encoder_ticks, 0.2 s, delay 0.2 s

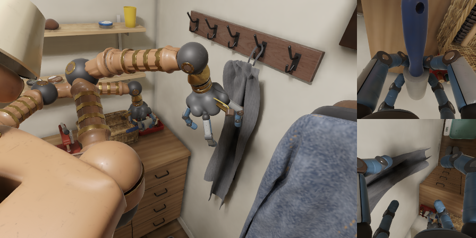R joints -43 110 44 133 67 91 -12, 427 -459 562, 33 -33 -88, 5 94 -33, 131, tips 0 -76 179, 75 0 179, 0 75 179, -76 0 178. L joints 15 89 -94 73 -96 75 164, 835 -44 178, 19 -10 -98, -24 96 -15, 46, tips 0 22 175, 21 0 175, 3 -44 177, -42 3 177. Torso joints 334. Camera -246 -443 1002, 82 14 -55, 22 -97 9
1561,3299,2544,3557,2809,3082,1909,131,0,-76,179,75,0,179,0,75,179,-76,0,178,2213,3066,981,2876,954,2904,3913,46,0,22,175,21,0,175,3,-44,177,-42,3,177,334

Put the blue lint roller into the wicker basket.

1561,3298,2544,3558,2809,3082,1909,132,0,-75,179,76,0,179,0,76,179,-77,0,178,2338,3071,973,2981,949,2907,3970,31,0,16,172,13,2,171,-5,-27,171,-24,-5,170,334
